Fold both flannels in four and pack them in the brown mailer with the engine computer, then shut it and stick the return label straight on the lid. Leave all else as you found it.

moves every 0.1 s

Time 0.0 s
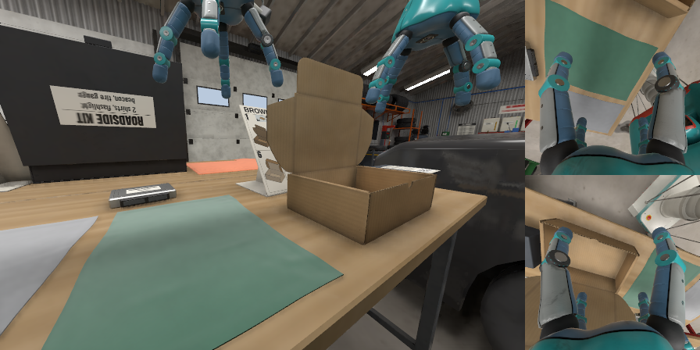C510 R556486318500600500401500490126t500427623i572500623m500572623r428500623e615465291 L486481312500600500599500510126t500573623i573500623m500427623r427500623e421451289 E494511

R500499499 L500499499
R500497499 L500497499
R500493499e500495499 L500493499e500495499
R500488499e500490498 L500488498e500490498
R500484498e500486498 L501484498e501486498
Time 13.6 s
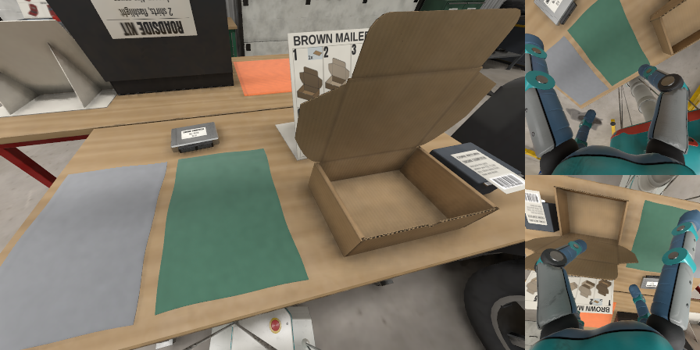C548 R539496303502600501411501545084t500448623i595500610m500545623r405500610e608450285 L476494299500600501592500540085t500553624i596500608m500454624r404500608e404441292 E500548

R462530484501518500500t500508500m500488500 L474535478499483500500t500492500m500512500
R463531483501519500500t500508500m500488500 L475535478500483500500t500492500m500512500
R463532482501519500500t500507500m500493500 L474536478500483500500t500492500m500511500
R462533482501518500500t500511500m500494500 L474537478500483500500t500491500m500506500
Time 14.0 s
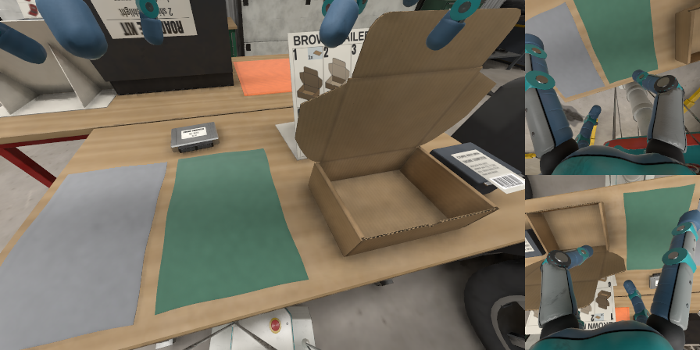C548 R522510297503600502426501568062t500458623i595500610m500533623r405500610e593456293 L465511290500600500579500562062t500543624i596500608m500467624r404500608e393449289 E500548

R462533483501518500500t500512500m500496500e461525513 L475537478500483500500t500488500m500504500
R465534488501519500500t500501499m500496499 L478537483500483500500t500496499m500503499
R469536493501519500500t500507498i500500499m500487496r500500499 L481537489500483500500t500493498i499500501m500512496r501500501
R474538500500518500500t500504500i501500499m500499500r499500499 L485539496500482500500t500495500i500500501m500500499r500500501
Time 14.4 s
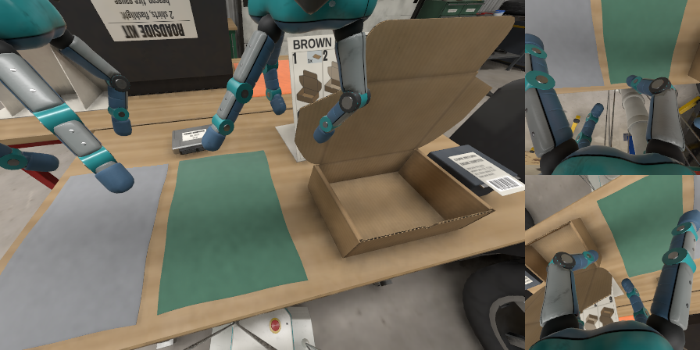C548 R507528292504600502448500585048t500465623i595500610m500527622r405500610e576468298 L455530283500600500560500580047t500534623i596500608m500473623r404500608e384460286 E500548

R478538506501518501500t500507499i501500499m500494498r499500499 L489540504500482500500t500493499m500506498
R485539511501519500500t500511497i499500500m500488496r501500500 L494542512500483500500t500489497i496500503m500511496r504500503
R492541515501518500500t500500501i503500497m500504501r497500497 L498542518500483500500t500500501i500500501m500496501r500500501
R496542520501518500500 L500540521500483500500t500503501i501500499r499500499
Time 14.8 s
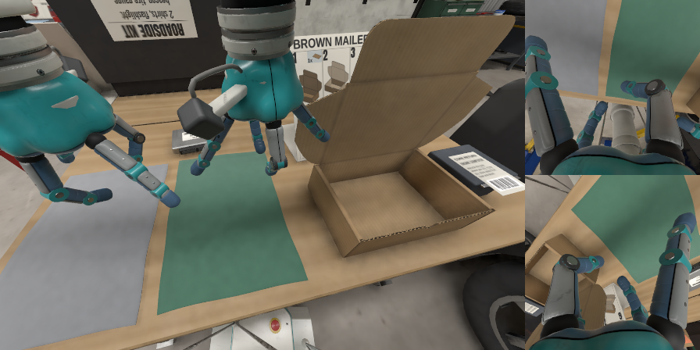C548 R500546297505600501474500596029t500476621i592500612m500519620r408500612e568480297 L452549288500600499536501593030t500524621i594500610m500481620r406500610e383473285 E500548

R497541524501518500500t500495502i503500497r497500497 L503538523501483500500t500505502m500490503e510524505
R499541524501517500500i503500497r497500497e492523496 L504538523501484500500
R502541521501516500500i503500497r497500497 L502537522500486500500
R502537517501512500500i506500495r494500495 L500535517501490500500
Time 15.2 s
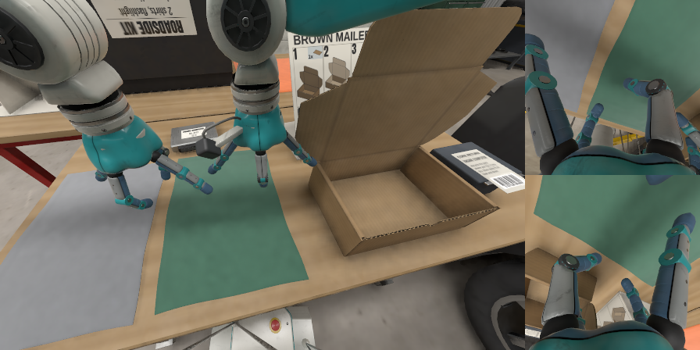C548 R499563307506600501500499600044t500471623i592500612m500528623r408500612e565489295 L453564298500600499513501599044t500529623i596500608m500471623r404500608e387482286 E500548

R502535509501507500500 L500533510501494500500
R500531504501504500500i503500497r497500497 L501529504500497500500
R500528503i502500498r498500498 L501525500
R500525501 L500523498501500500500
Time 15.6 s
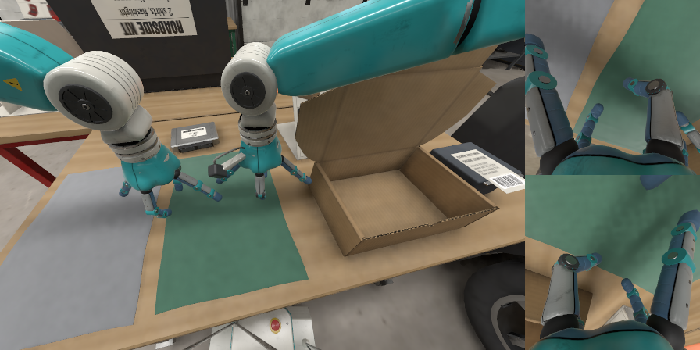C548 R500578310506600501507499600044t500471623i594500610m500528623r406500610e561498291 L453578301500600499507501600045t500529623i596500608m500471623r404500608e391491286 E500548

R500523500i503500497r497500497 L499522498
R501515499 L499515499
R500505499
Ri502500498r498500498 L500499500
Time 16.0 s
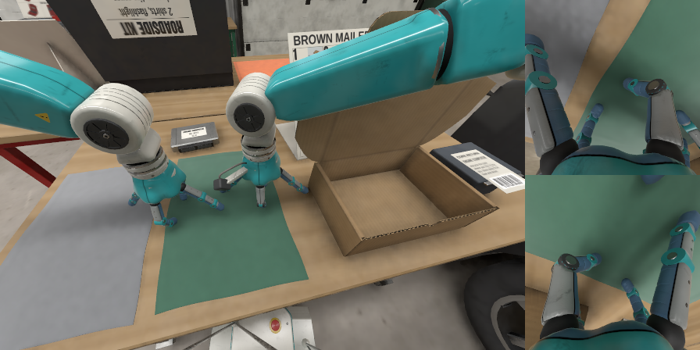C548 R500585310506600501507499600044t500471623i594500610m500529623r406500610e560502289 L453585301500600500507500600044t500529623i596500608m500471623r404500608e392496285 E500548

hold
hold
hold
hold
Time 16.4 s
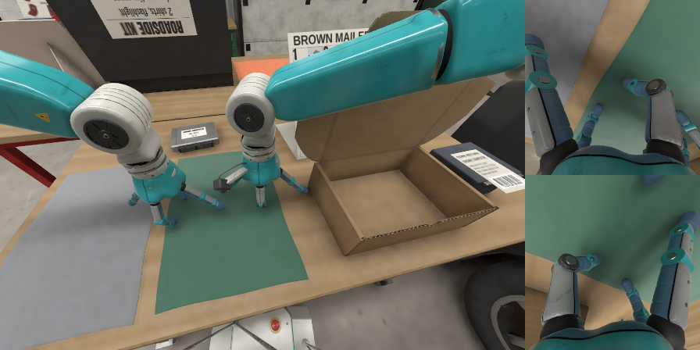C548 R500585310506600501507499600044t500471623i594500611m500529623r406500611e559502289 L453585301500600500507500600044t500529623i596500608m500471623r404500608e392496285 E500548

L500497499
Ri502500498r498500498
Rt500499501
Rm500501500
